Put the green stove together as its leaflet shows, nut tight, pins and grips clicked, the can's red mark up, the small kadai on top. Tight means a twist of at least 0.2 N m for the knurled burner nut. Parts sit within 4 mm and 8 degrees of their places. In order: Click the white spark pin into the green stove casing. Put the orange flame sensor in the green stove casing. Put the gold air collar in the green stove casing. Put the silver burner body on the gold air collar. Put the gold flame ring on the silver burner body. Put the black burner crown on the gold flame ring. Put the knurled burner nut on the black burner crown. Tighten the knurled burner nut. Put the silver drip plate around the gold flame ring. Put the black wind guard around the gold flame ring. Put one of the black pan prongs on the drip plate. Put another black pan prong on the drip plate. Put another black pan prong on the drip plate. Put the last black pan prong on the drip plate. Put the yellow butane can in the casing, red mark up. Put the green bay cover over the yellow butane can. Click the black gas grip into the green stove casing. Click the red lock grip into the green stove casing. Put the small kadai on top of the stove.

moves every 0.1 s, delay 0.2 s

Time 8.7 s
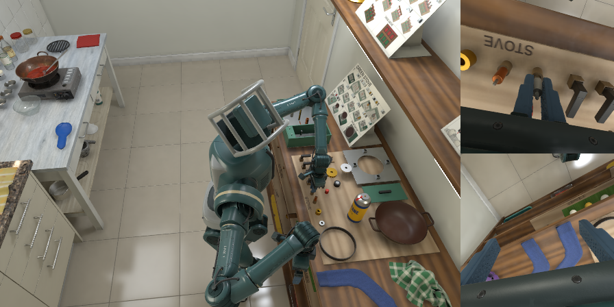C548 R555774367500600500516500599110e494747334 L599832487500600500489500599012e596740552

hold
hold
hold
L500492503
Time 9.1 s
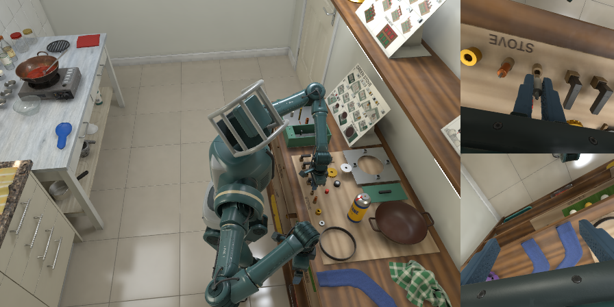C548 R555774367500600500516500599110e494747334 L599829487499600500489500599011e595738552

L500483508
L498477522
L497477538500499500500e474489539
L496479550500498500500e464498552
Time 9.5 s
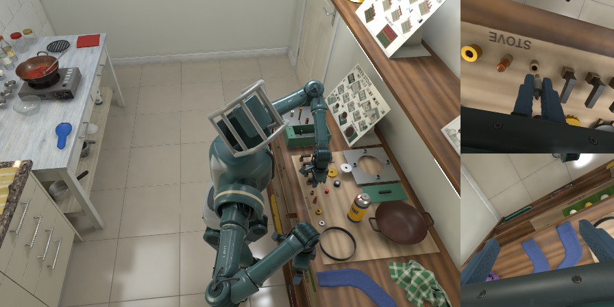C548 R555774367500600500516500599110e494747334 L599823491500600500489500599011e592735558

L496482555500497500500e457510555
L495486555501495501500e453521555
L495488556501493501500e449525548
L496490557501491500500
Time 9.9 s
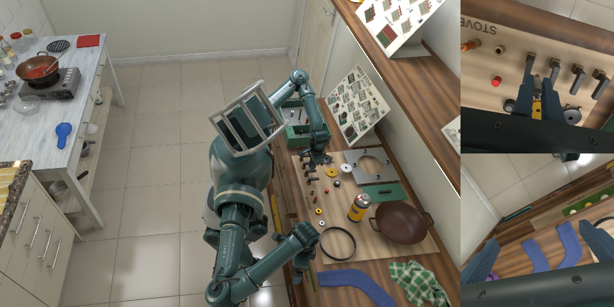C548 R555774367500600500516500599110e494747334 L597815512500600499485501599011e575738581

L497491557501490500500
L497491558501489500500
L498492557501489500500
L498493557501488500500
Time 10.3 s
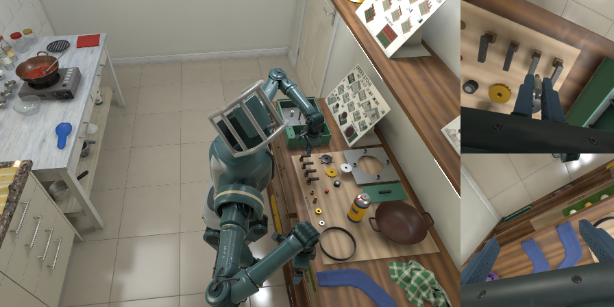C548 R555774367500600500516500599110e494747334 L596811535500600499471501596011e551749596

L498493557501488501500
L498494558501488501500
L498495559501488500500e466523501
L498498560501488500500
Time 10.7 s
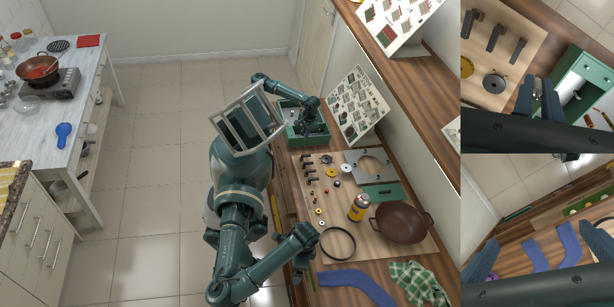C548 R555774367500600500516500599110e494747334 L595808559500600499456501590011e533759600

L497500560501488500500
L497500559501489501500
L497499560501490500500e488508498
L498499560501490500500e493508498
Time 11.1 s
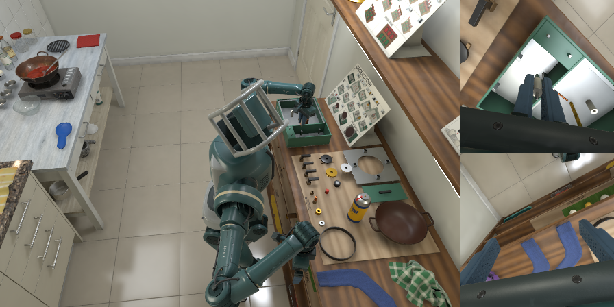C548 R555774367500600500516500599110e494747334 L594808583500600499442501581011e522766600

L498502559501490500500
L498505560502490500500
L498509559502490500500e504497501
L499515557501490500500e507497501
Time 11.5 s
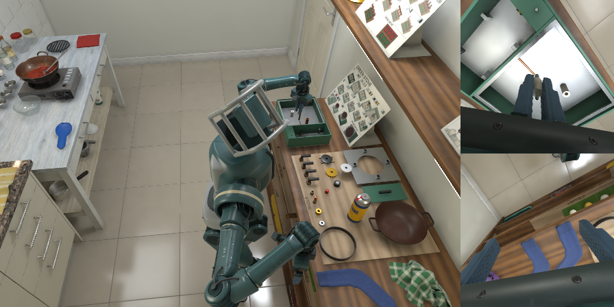C548 R555774367501600500516500599110e494746334 L593808607500600499431501572011e520767599

L499522551501491500500e509497501
L499527536501494500500
L499528519502497500500
L499525507
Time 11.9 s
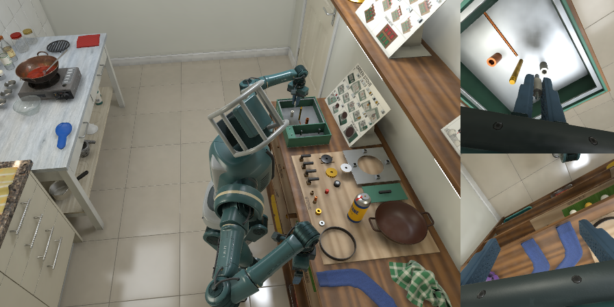C548 R555774368500600500516500599110e494747334 L593817627500600499423501564011e523766600

L500519502501499500500
L500510500
hold
hold
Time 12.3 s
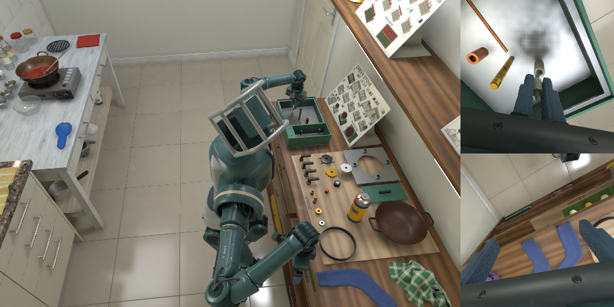C548 R555774367500600500516500599110e494747334 L592825628499600500422500563011e523765600

L501500500
hold
L499501500
L497502501
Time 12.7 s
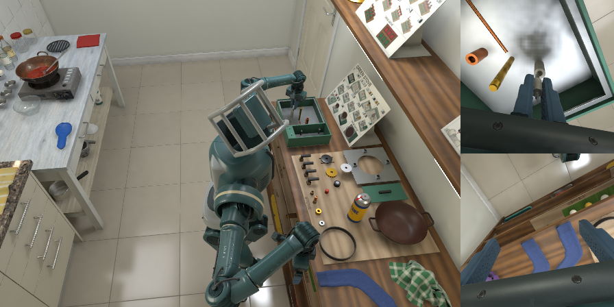C548 R555774367500600500516500599110e494747334 L593825628500600500422500563011e523765600

L497503502499500500500
hold
hold
hold
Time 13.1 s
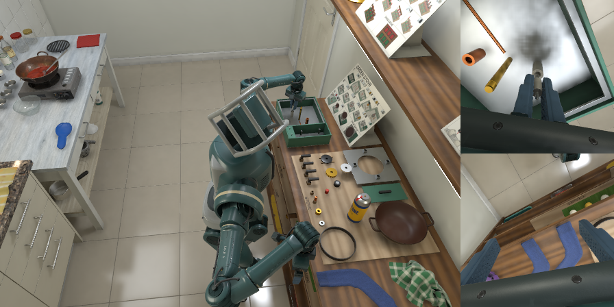C548 R555774367500600500516500599110e494747334 L592826629500600499422500563011e523766600

L499502500
L499504500501501500500
L498506500
L499506500
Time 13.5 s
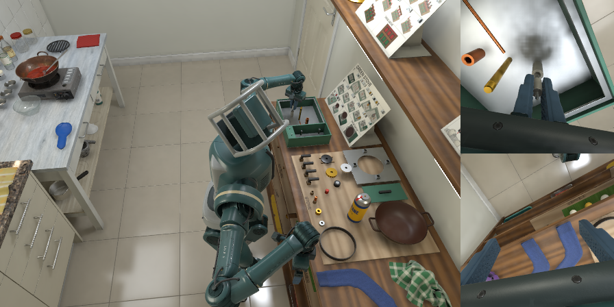C548 R555774367500600500516500599110e494747334 L592827629500600500422500563011e523766600

L499505500
hold
hold
hold
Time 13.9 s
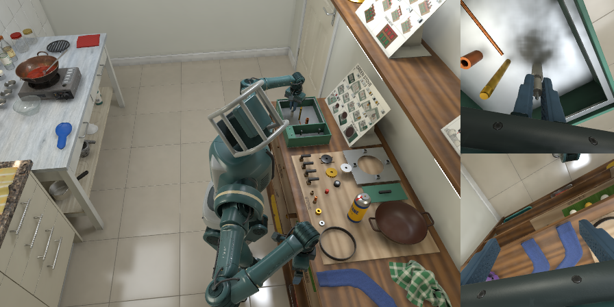C548 R555774367500600500516500599110e494747334 L591828629500600500423500563011e523766600

L499506501
L499510501
L499512501e500504499
L499511501
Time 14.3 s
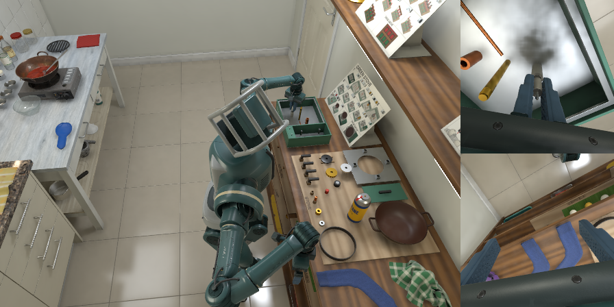C548 R555774367500600500516500599110e494747334 L591830629500600500423500563011e523766600

L499510501
hold
hold
L499503501500500500509
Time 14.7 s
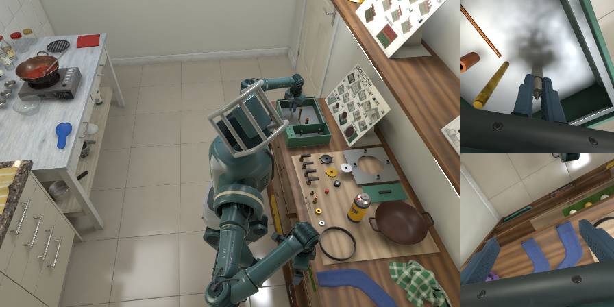C548 R555774367501600500516500599110e494747334 L591831629500600500423500563011e523766600

L499501501
hold
L500500501
L500497501500499500509
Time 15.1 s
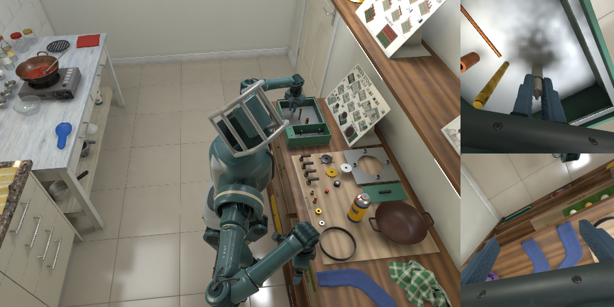C548 R555774367500600500516500599110e494747334 L591831629500600500423500563012e523767600

L500495501
hold
hold
L500496500
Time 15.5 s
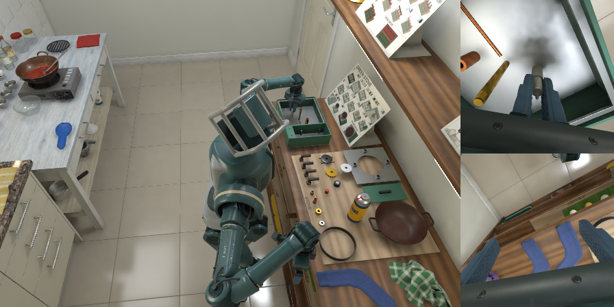C548 R555774368500600500516500599110e494747334 L591831629500600499422500563013e523767600

hold
hold
L500498500500500500515
L500498500500500500513
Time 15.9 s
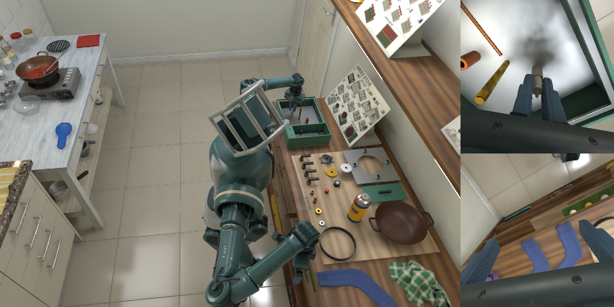C548 R555774368500600500516500599110e494747334 L591830629500600500422500563013e522767600

hold
hold
hold
hold
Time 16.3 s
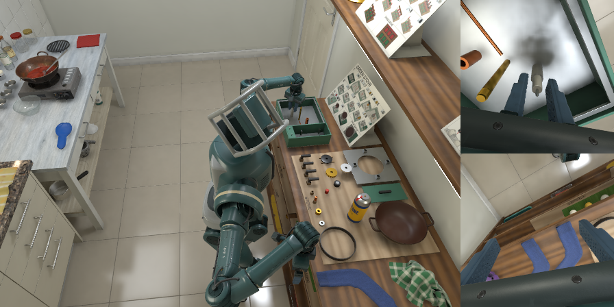C548 R555774367500600500516500599110e494747334 L591830629500600500422500563026e523766600

hold
hold
L500492500
L500483500500500500508
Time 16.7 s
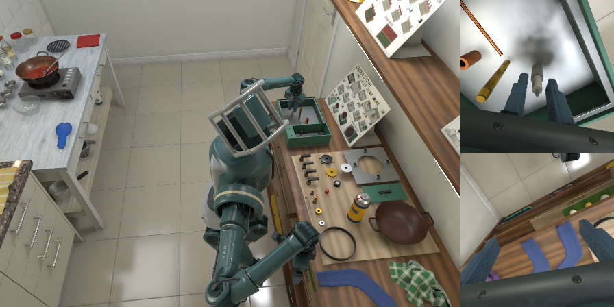C548 R555774367500600500516500599110e494747334 L591830629500600500422500563026e523766600

L500476500
L501472498
L501469488e498501500
L501470475e495504499
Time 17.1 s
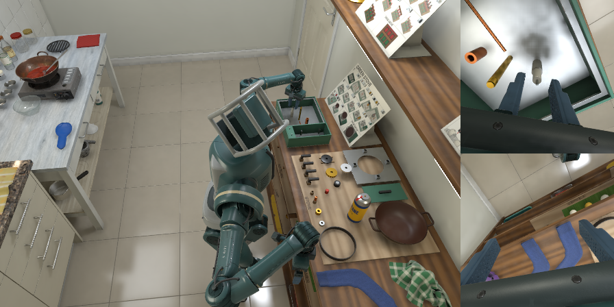C548 R555774367500600500516500599110e494747334 L591821629501600500422501563034e522766600

L502476462e494505499
L504482452e495504499
L503491447e496504499
L502496445500499500500e497503499
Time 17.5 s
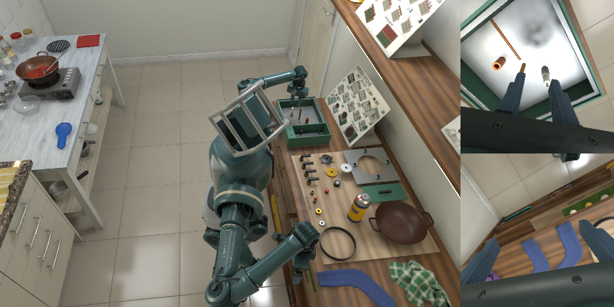C548 R555774367500600500516500599110e494747334 L592810614500600500422500563034e519768599

L502501443e500500500
L503502442499499501500e506497501
L504503442e511495502
L504503442e516492502
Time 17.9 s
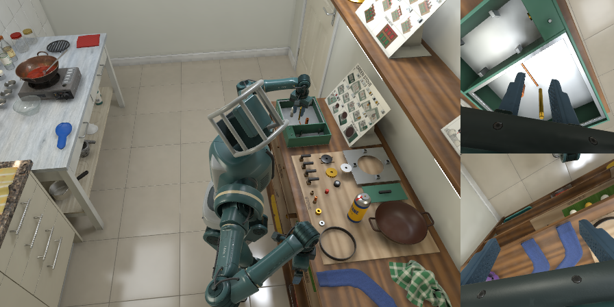C548 R555774367500600500516500599110e494747334 L593809591500600501421500562034e520768599

L504503442e518489503
L505502441e526484502
L505503441e532480501
L505504441499501500500
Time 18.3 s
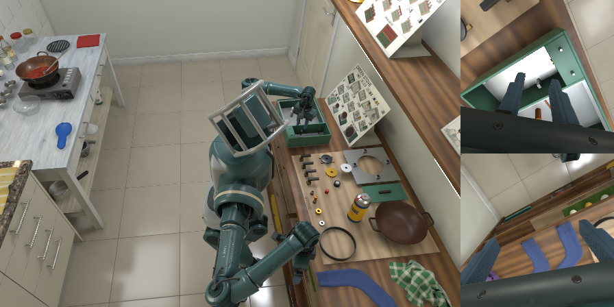C548 R555774367500600500516500599110e494747334 L595810568500600501421499562034e528763600

L505505443
L505506444499501500500
L505506444499501500500
L504505444
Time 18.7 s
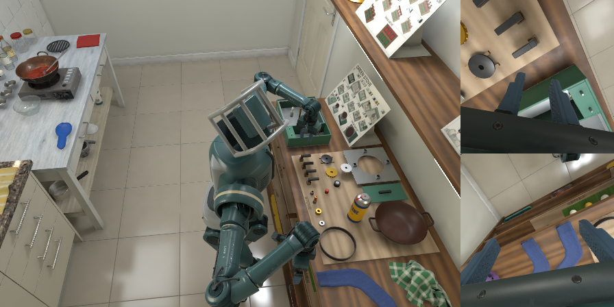C548 R555774367500600500516500599110e494747334 L596812544500600501422499562034e545753598

L504505443
L504505444499499500500
L504505443498498500500
L504506443498496500500e549484456
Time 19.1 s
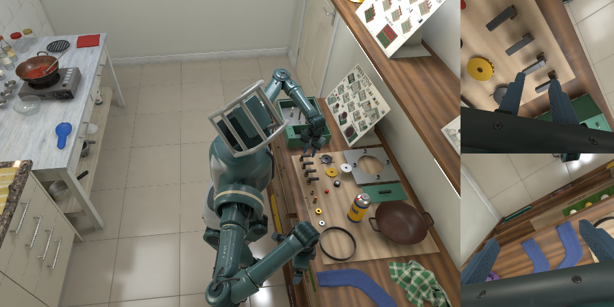C548 R555774367500600500516500599110e494747334 L598814521500600501422499563034e567743587

L506506442499494500500e547487452
L507507442499492500500e543493447
L505508441499490500500
L504509442499489500500
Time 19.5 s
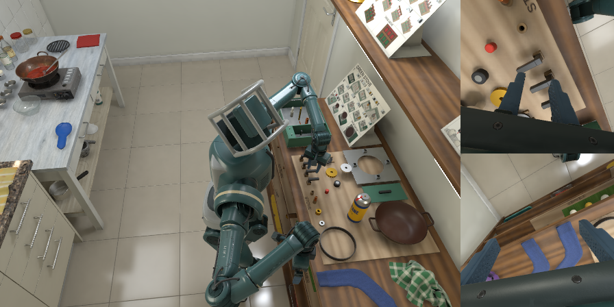C548 R555774367500600500516500599110e494747334 L600816498500600500417500556034e586738568

L503511447499489500500
L502515456499490500500
L502518474499494499500
L501519491
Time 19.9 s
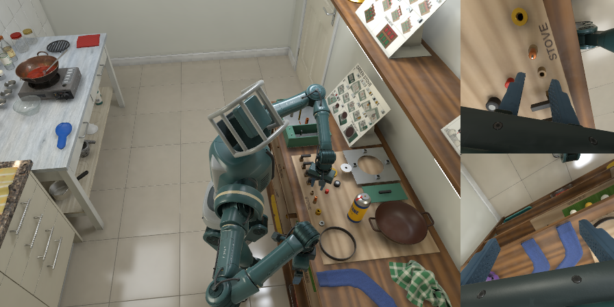C548 R555774367500600500516500599110e494747334 L600821476500600500410500543034e598740547

L500513500
hold
L500500500500500500500
hold
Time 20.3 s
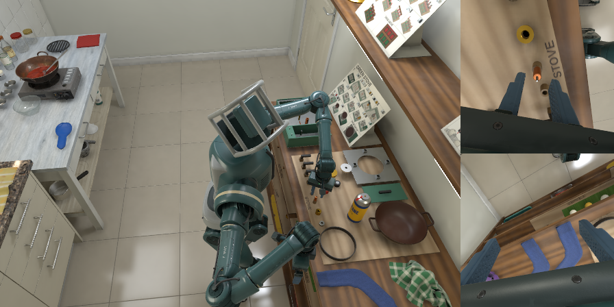C548 R555774367500600500516500599110e494747334 L601826474500600499409501541034e599743544

L501501500
L501507501e501500498
Re499499500 L500514501
L500518501
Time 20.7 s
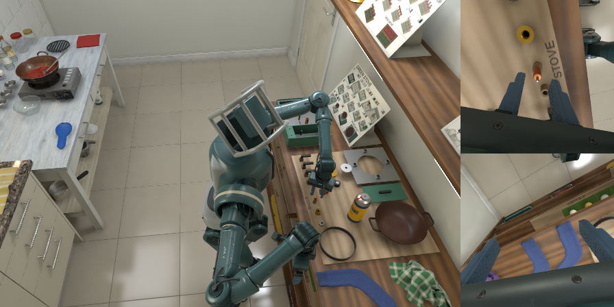C548 R555774367500600500516500599110e494747334 L601827474500600500409500541034e599743543

L500518500500500500489
L500516500
L500514500
L500509500
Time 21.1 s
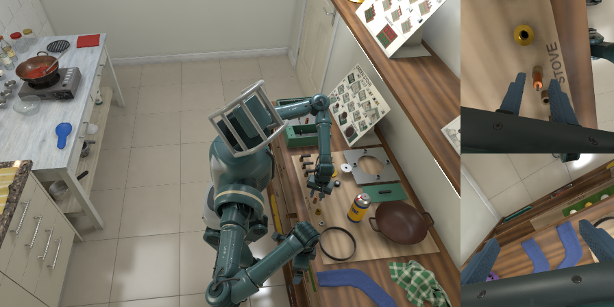C548 R555774367500600500516500599110e494747334 L601834474500600500409500541023e600747542

hold
hold
L500500500500500500484
hold
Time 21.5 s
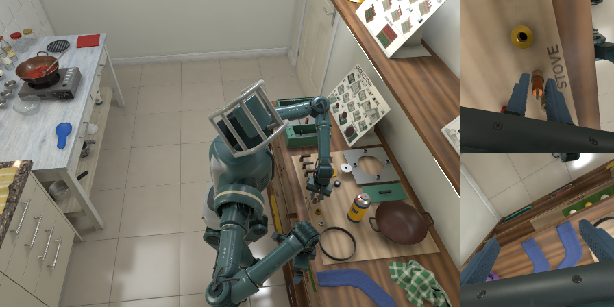C548 R555774367500600500516500599110e494747334 L601837474500600500409500541023e600749542

hold
hold
L500500500500500500494
L500500500500500500494
